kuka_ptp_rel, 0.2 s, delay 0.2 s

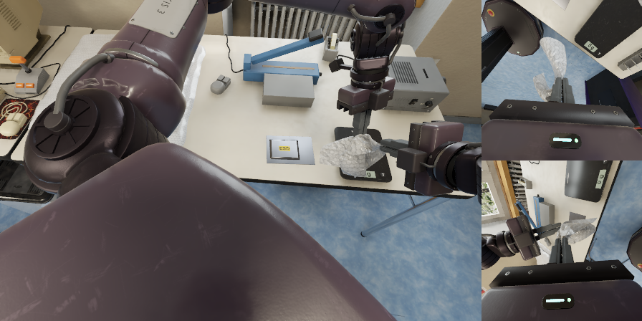R joints 85 38 -83 117 -52 -15 14, 488 57 1067, 37 60 -71, -37 -60 -71, 2. L joints 101 38 -107 85 -67 30 35, 534 125 1002, -11 -41 -91, 96 -26 0, 1. Torso joints 762. Camera 99 51 1455, 31 38 -87, 77 -64 0

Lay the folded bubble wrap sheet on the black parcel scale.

R: GRIP(0.0)
L: GRIP(30.5)
